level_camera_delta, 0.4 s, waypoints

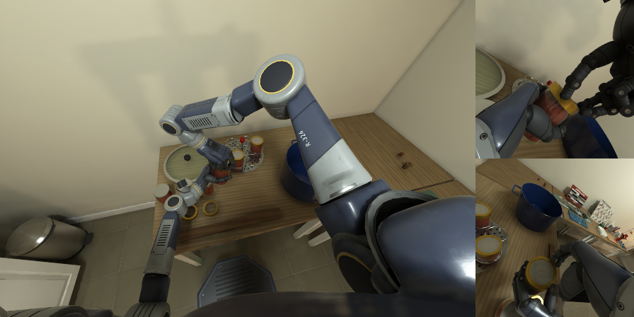R -60 496 353, 1 100 -1, 98 -1 -19, 38, tips 2 19 123, 24 74 126, 6 70 124, -10 42 58, -21 41 53. L -42 559 369, 97 7 22, 22 -2 -98, 45, tips 15 -15 124, 19 -80 125, 4 -69 125, -12 -72 121, -27 -91 109. Base. Camera 743, 0 79 61, 100 0 0

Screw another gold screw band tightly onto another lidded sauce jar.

R502502505501501501490t513503502i499496500r500499504l500499504 L502497498502499500485t497483498i502517498m500502499r500502500l499502501 B501500500
